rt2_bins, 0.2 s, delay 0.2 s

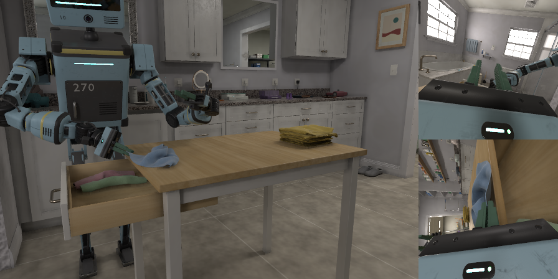R 589 51 784, 69 65 -31, 4 -47 -88, 2. L 519 290 996, 32 -88 34, -94 -34 0, 30. Base. Camera 1630 -150 1017, -87 45 -18, 46 89 -1

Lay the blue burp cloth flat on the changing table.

0 127 129 138 121 125 134 253 128 128 128 128 128 128 185 128 128 128
